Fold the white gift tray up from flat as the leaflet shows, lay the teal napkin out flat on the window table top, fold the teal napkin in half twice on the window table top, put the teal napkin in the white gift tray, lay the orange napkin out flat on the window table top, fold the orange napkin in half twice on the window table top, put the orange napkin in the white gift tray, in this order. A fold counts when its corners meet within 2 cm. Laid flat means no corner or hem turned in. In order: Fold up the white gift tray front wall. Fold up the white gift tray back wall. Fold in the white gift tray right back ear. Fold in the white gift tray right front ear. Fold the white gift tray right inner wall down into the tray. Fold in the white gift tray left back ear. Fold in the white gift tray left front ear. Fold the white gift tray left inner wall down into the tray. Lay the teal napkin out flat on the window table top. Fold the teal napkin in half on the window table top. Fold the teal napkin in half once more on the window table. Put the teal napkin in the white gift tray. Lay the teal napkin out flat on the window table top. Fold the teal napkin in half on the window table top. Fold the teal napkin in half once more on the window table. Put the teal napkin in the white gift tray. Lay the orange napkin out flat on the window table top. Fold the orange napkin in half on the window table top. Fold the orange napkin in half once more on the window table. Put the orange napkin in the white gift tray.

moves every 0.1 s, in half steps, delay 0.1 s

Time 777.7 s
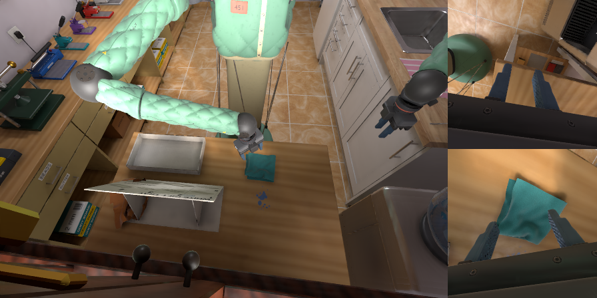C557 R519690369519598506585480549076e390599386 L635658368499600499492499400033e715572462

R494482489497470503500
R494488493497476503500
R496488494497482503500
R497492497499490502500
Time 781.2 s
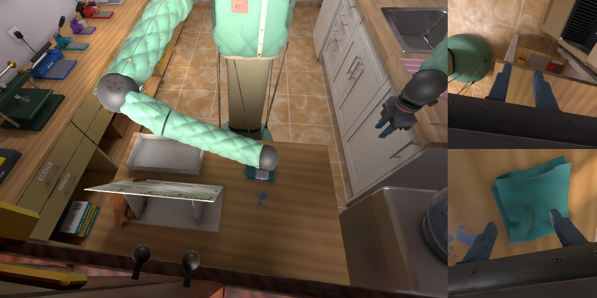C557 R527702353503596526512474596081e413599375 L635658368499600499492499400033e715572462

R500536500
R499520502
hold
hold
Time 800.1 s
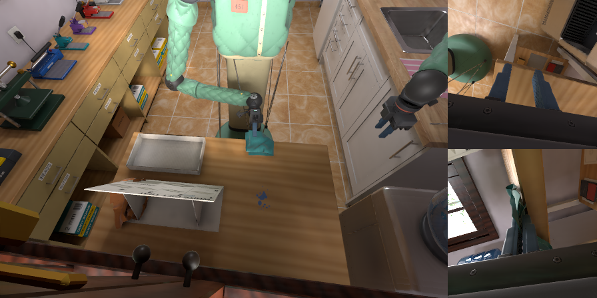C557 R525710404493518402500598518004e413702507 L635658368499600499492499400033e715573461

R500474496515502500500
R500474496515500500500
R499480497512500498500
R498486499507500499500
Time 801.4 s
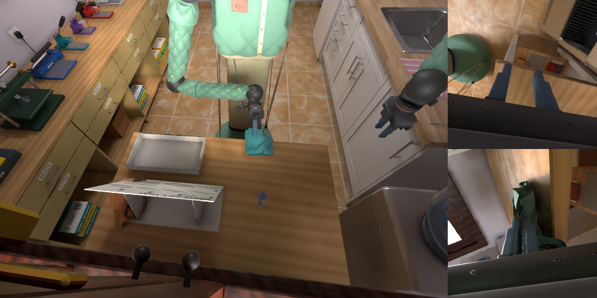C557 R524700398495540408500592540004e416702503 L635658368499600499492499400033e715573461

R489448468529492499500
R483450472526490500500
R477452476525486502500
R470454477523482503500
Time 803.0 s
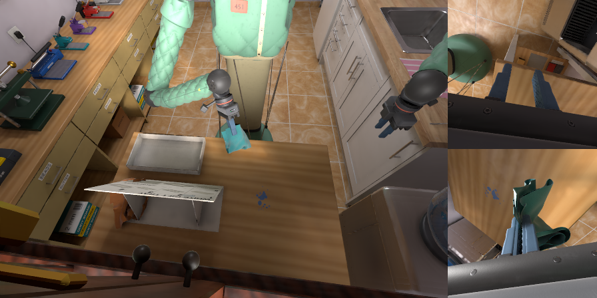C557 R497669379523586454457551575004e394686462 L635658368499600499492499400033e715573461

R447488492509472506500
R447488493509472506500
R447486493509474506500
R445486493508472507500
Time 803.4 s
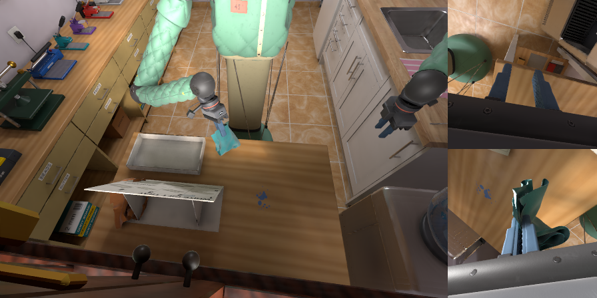C557 R487667377528590465440544567004e381677460 L635658368499600499492499400033e715572461

R445488493508472507500e457458489
R446492495509472506500
R445496497507472505500
R445502497504472506500
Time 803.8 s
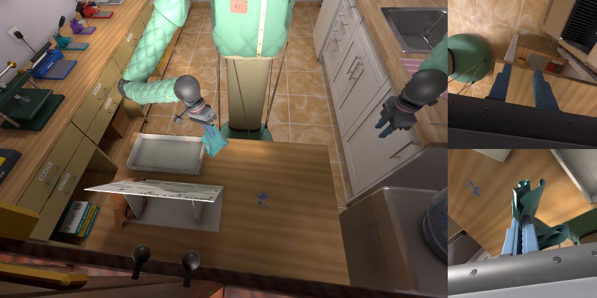C557 R475665375529593477426537556004e370667459 L635658368499600499492499400033e715572461

R448504496501472507500
R448506496501472507500e473470504
R448508496503472508500
R448508496503472508500
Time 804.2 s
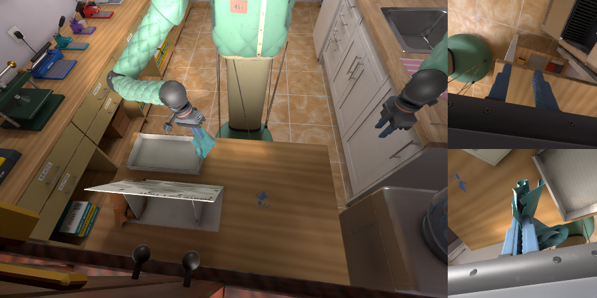C557 R464666374529595485414533539004e361659462 L635658368499600499492499400033e715572462

R450506497502472505500
R451504498502474505500
R454504496502476505500
R462504498502480505500
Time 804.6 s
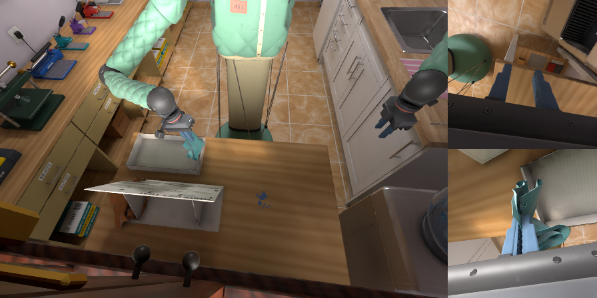C557 R454668373527596493406528522004e355652463 L635658368499600499492499400033e715572462

R470504499500484504500
R485500500
hold
hold
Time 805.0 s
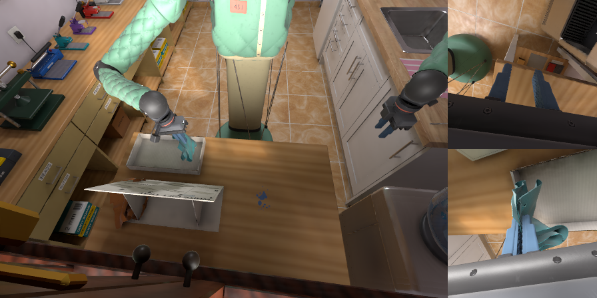C557 R448669372525597496404525511004e352648464 L635658368499600499492499400033e715572462

hold
hold
hold
R500506504501498498500
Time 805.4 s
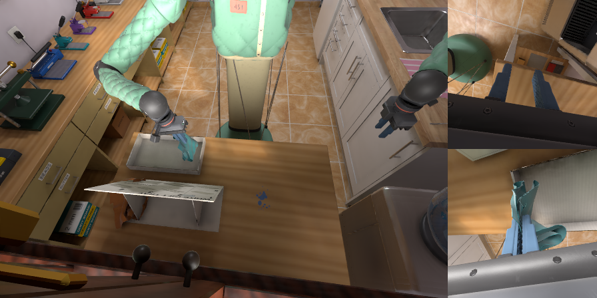C557 R448668372525597496404525511004e352648464 L635658368499600499492499400033e715572462

R502514505
R504524506500500496500
R505528504498500495500
R505532504498500495500e513522512
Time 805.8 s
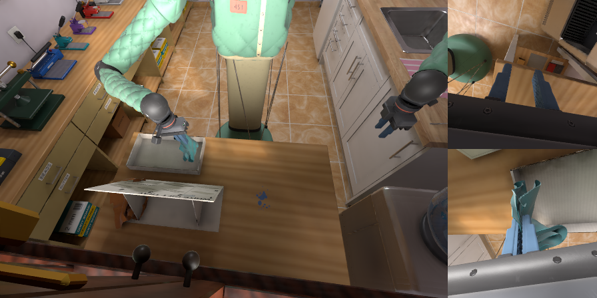C557 R449672372526596497404526511004e352649466 L635658368499600499492499400033e715572462

R505530504500500496500
R501528503499500493500
R495524502497500492500
R488524504497500490500
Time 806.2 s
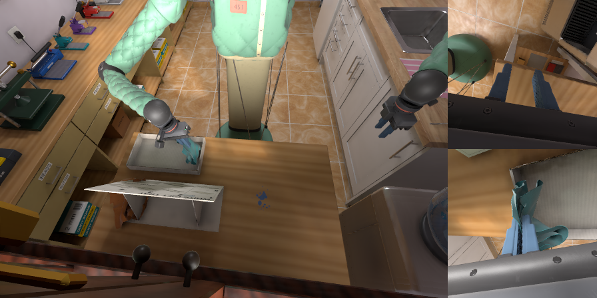C557 R450679372530595496405530511004e353652469 L635658368499600499492499400033e715572462

R483524506498500488500
R483522506498500488500
R485522505498500488500
R485524505498500488500
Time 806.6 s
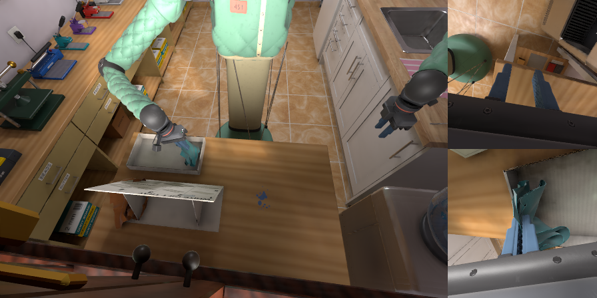C557 R447684373538593495408538511004e351652476 L635658368499600499492499400033e715572462

R483524504499500487500
R481522503499500487500
R481522505498500488500
R479522504496500488500
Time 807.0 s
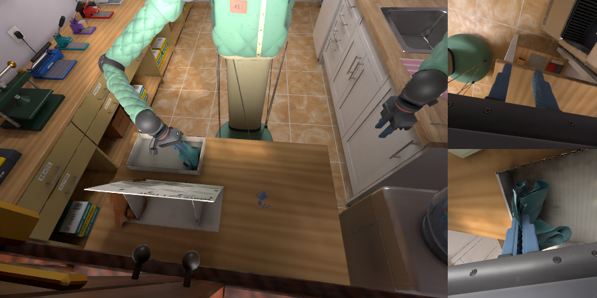C557 R444690373546589494412546510004e350651482 L635658368499600499492499400033e715572462

R481520503496500488500
R481522503498500488500
R481524505498500488500
R481520505498500488500
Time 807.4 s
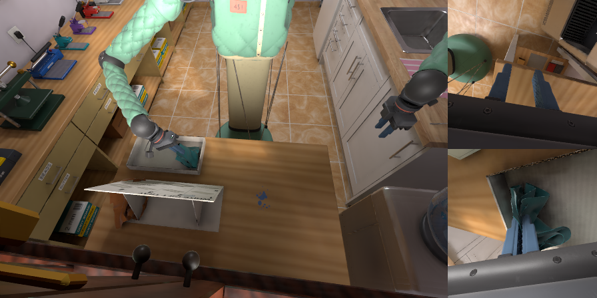C557 R440695374553584493416554510004e349651488 L635658368499600499492499400033e715572462

R478520506498500488500
R476518505498500488500
R474520505499500491500
R474520505499500491500e507510514
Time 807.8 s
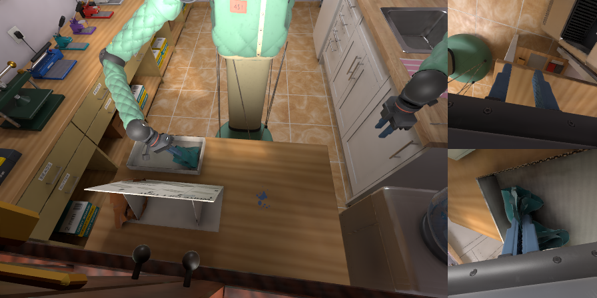C557 R436700374560579492421561509004e348650493 L635658368499600499492499400033e715572462

R476520505497500490500
R475516507497500490500
R474514507499498493500
R473512504500500496500
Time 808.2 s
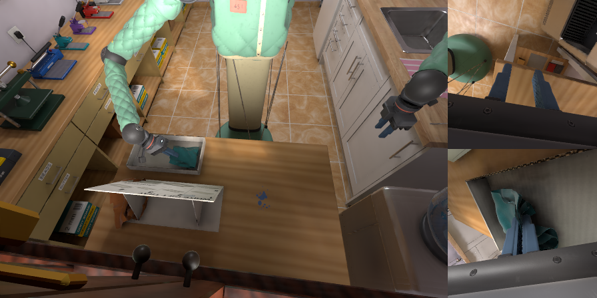C557 R431704375565575491425566509004e349651497 L635658368499600499492499400033e715572461

R475512503500500496500
R480510503500500496500
R486506503
R492502503
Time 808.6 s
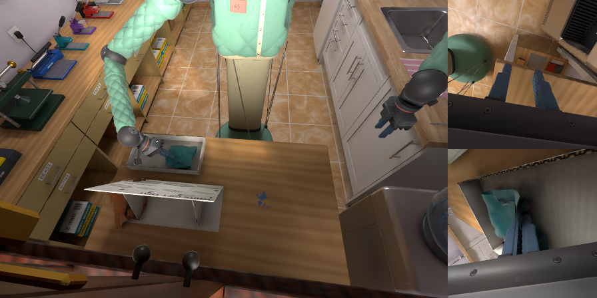C557 R426707376568573491428569508004e348651499 L635658368500600499492499400033e715572461

hold
hold
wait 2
R495498502
R490500503498500499514
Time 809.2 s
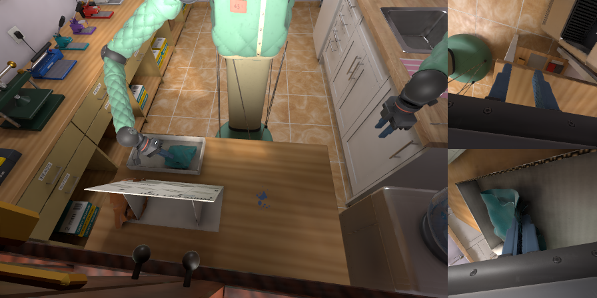C557 R425707376568573491428569508004e348650500 L635658368500600499492499400033e715572461

R491500501498500499506
R496496500500500500515
hold
R497496503
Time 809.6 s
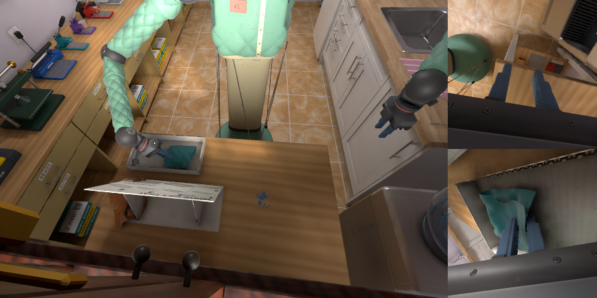C557 R423707376568573491428569508009e348650500 L635658368500600499492499400033e715572461

R485494505
R474490507
R463488507
R458484507
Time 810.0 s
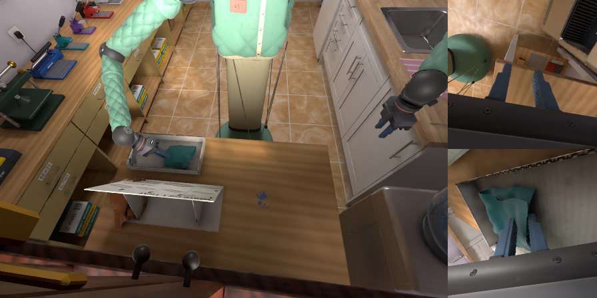C557 R420706376568573491428569508019e347648501 L635658368499600499492499400033e715572461

R457474506
R464466505500500500503
R480466503501504507500
R493466501503508514506
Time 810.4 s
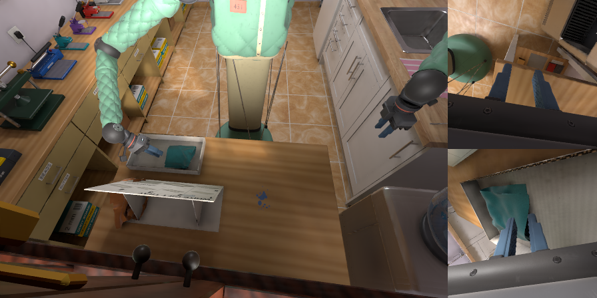C557 R411701377567573491427568509022e344643503 L635658368500600499492499400033e715572461

R499468502504508517500
R500468500502508516500
R502468501502508516500
R501466503504508517505
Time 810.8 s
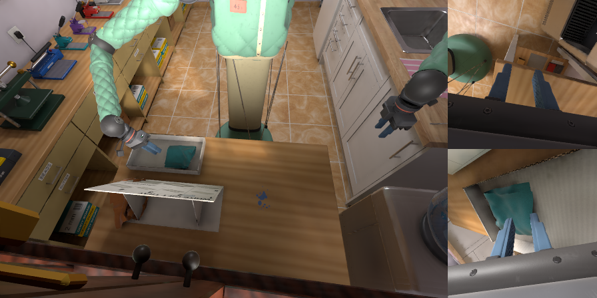C557 R411695377558581489420559515025e340636502 L635658368500600499492499400033e715572461

R499466502505510515500
R497468503503510514500
R498470504503508514500
R499470502503506514503
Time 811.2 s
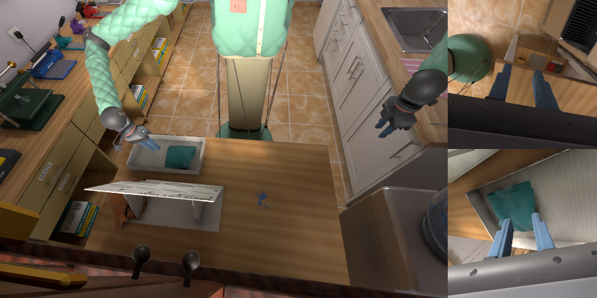C557 R411688377547587487416549522030e337631501 L635658368500600499492499400033e715572461

R500476500502506512500
R499484502501504509500
R501490503500502504500
hold
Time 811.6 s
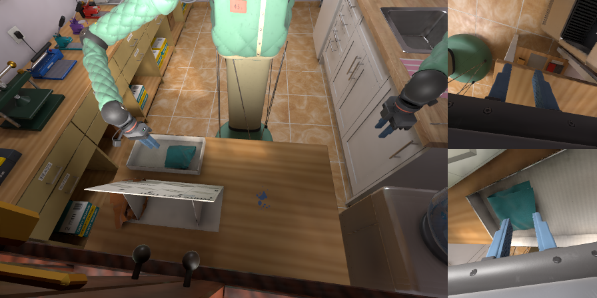C557 R411684377540591487413542526033e336628499 L635658368500600499492499400033e715572461

hold
hold
R495498502504508500500
R488496502508516501500
R484494502510526502500
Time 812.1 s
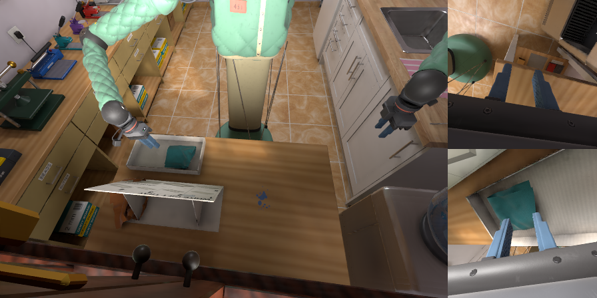C557 R411684377539591487413541528033e336628498 L635658368500600499492499400033e715572461

R480494501512532503500
R480494503514534503500
R482494501514534503500
R482494501512534503500
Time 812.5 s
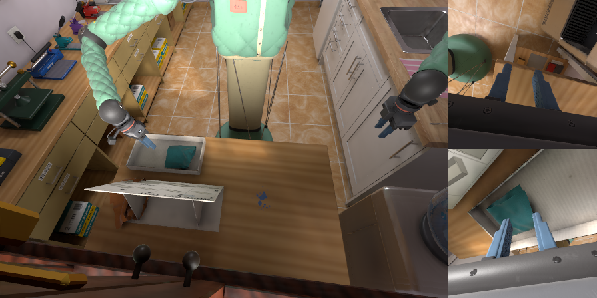C557 R407683377535593487421536550033e335626498 L635658368500600499492499400033e715572461

R480494501512534503500
R480494503514534503500
R480494503514534503500
R479494504514534502500
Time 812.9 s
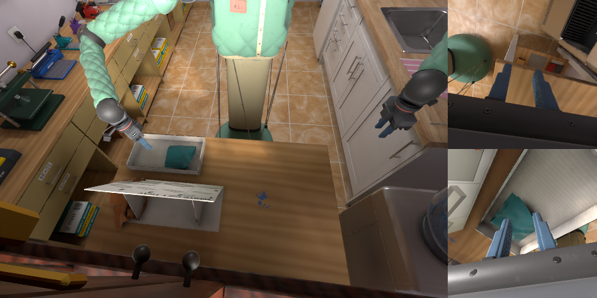C557 R403682377530595488436529571033e335625498 L635658368500600499492499400033e715572461

R479494504514534502500
R481494503514534503500
R481494503514534503500
R481494503514534503500
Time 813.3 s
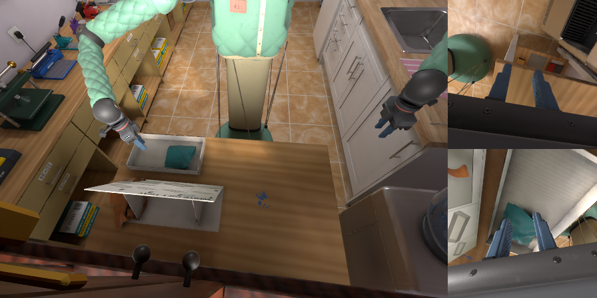C557 R399681377525596492457519588033e335624498 L635658368500600499492499400033e715572461

R481492503514534503500
R481492503514534503500
R481494503512534503500
R480496501513534501500
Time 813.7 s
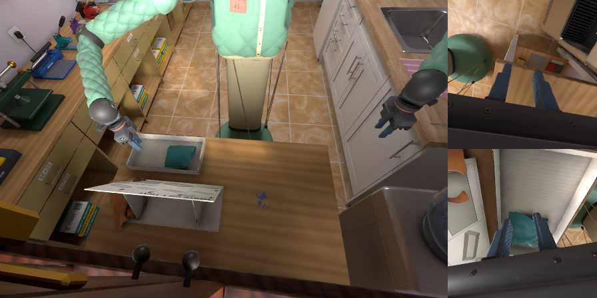C557 R395680378522598496480509598033e335624497 L635658368500600499492499400033e715572461

R481496499513534499500
R484498496513534494500e510526487
R487500495512534492500
R485500494511534494500
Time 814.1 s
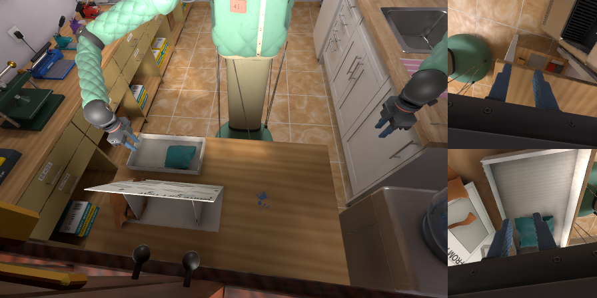C557 R392680377522598499505499600033e335626496 L635658368500600499492499400033e715572462

R483498493513534494500
R483500493514534493500
R483502493511532494500
R490500498506520496500
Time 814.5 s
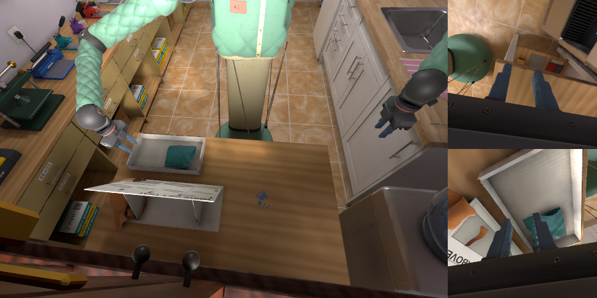C557 R389680375528596502530489595033e336628495 L635658368500600499492499400033e715572462

hold
hold
hold
R499498502
R497498501500502500500
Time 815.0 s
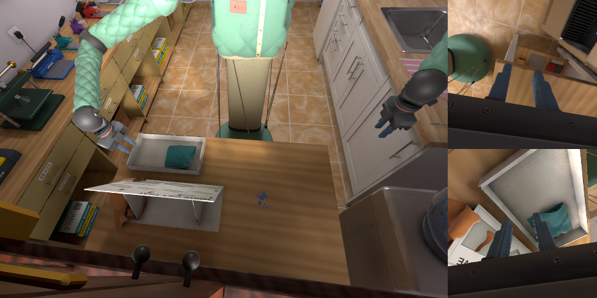C557 R387681375530596503538486591033e336629495 L635658368500600499492499400033e715572462

R494500500505514498500
R486500497509526495500
R483500493512534492500
R483500493512534492500
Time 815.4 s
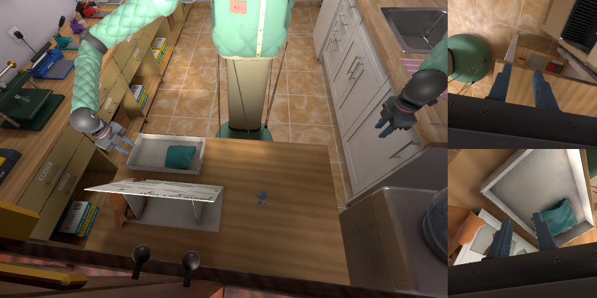C557 R385681374532595503549481585033e337629495 L635658368500600499492499400033e715572462

R485498494511534494500
R483498493511534494500
R483498493512534492500
R483500493512534492500
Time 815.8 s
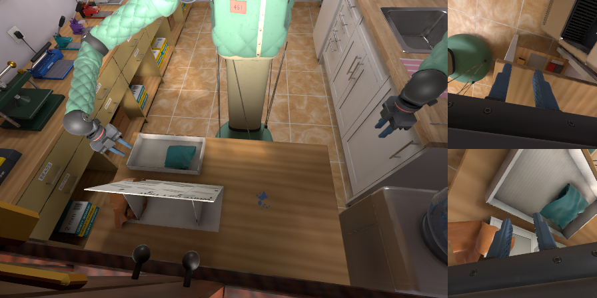C557 R382681372538592502568470568033e337631495 L635658368500600499492499400033e715572462

R483502493514532493500
R483506493515530491500
R488514493516520481500
R492522493518510473500
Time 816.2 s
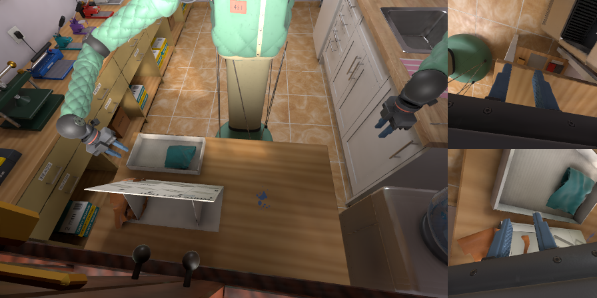C557 R379682370545589502578459547033e338632494 L635658368500600499492499400033e715572462

R494526493517508468500
R494526493517506468500
R492524493519506469500
R492524493519506469500
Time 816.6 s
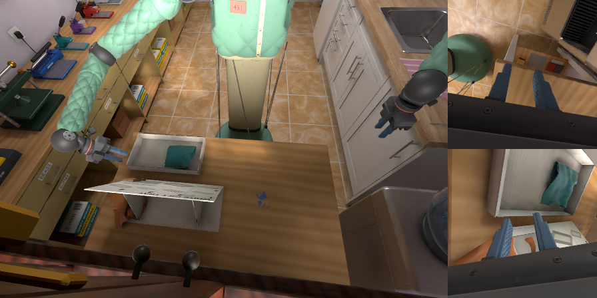C557 R377688368565575511568436536033e343641489 L635658368500600499492499400033e715572462

R491524494518506471500
R493524495518506471500
R494524493519506469500
R493522491517506468500e528526453
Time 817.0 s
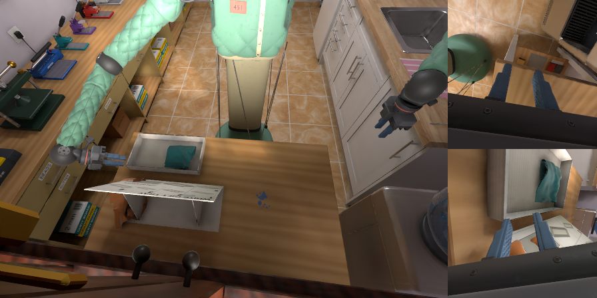C557 R375694366581556517552418522033e348649482 L635658368500600499492499400033e715572462

R490520492516506472500e519510454
R490518492515506474500
R493516495513504479500e518514460
R497512497510502485500
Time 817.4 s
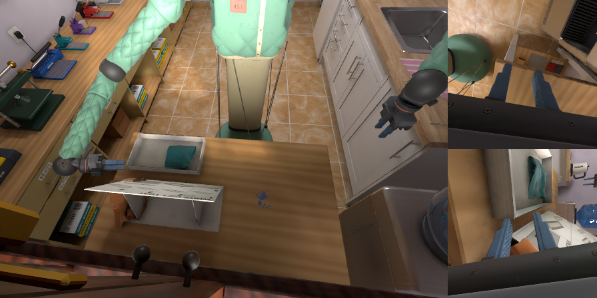C557 R374699364592536518534407510033e353653475 L635658368500600499492499400033e715572462

R496502498505502493500e505500476
hold
hold
hold
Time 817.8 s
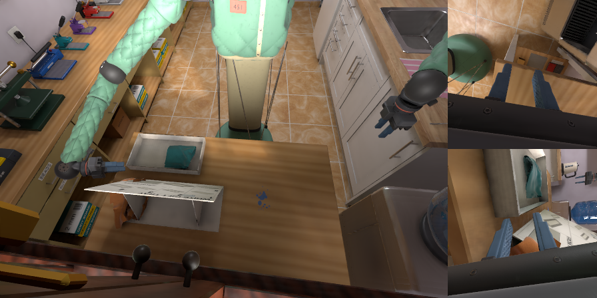C557 R373700363593531519530405507033e354653472 L635658368500600499492499400033e715572462

R506488507500502506505
R513476510498504516504
R522464515497508524500
R529458518497510529500
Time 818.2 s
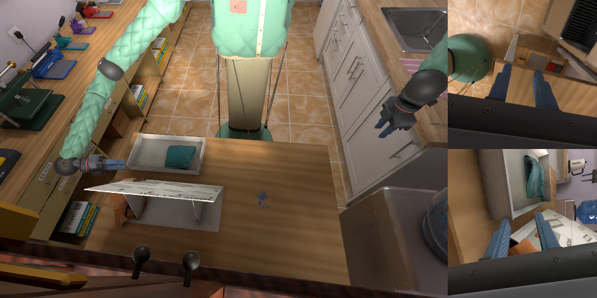C557 R375697364591538516538408507038e351651475 L635658368500600499492499400033e715572462

R531454519495510533500
R532456517495510533505
R532456517495510533500
R532458517495510533500
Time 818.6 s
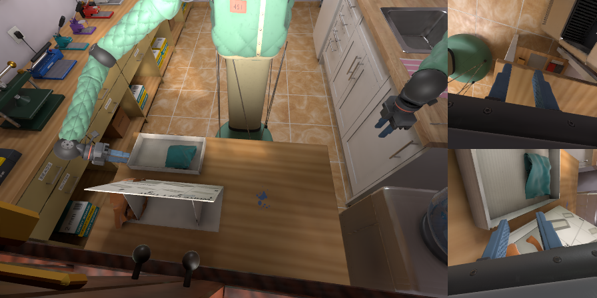C557 R382688368580559509559419506042e343641487 L635658368500600499492499400033e715572462

R542470513495510533500
R555490507498510532500
R566502501500508532500
R573508495501508535500
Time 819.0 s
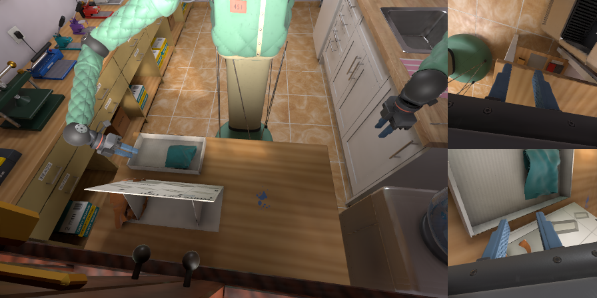C557 R392684370564577502577436502042e338631493 L635658368500600499492499400033e715572462

R573510495502508533500
R575508496500510532500
R574510500500510532500
R573510501502508533500
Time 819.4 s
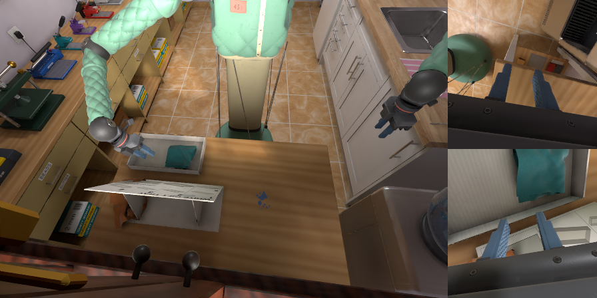C557 R409687368542591500591458496042e339633487 L635658368500600499492499400033e715572461

R574510500502508533500
R575512496502508533500
R575520496501506530500
R573530495500504526500
